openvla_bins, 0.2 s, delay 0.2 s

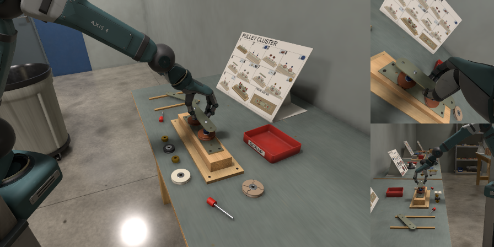R 50 -31 794, 6 85 53, 95 -21 23, 28, tips 15 25 124, 20 68 125, 4 69 125. Base. Camera 505, -7 -86 -51

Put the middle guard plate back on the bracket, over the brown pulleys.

128 130 129 128 128 128 36 128 128 128 128 128 128 128 128 128 128 128 128
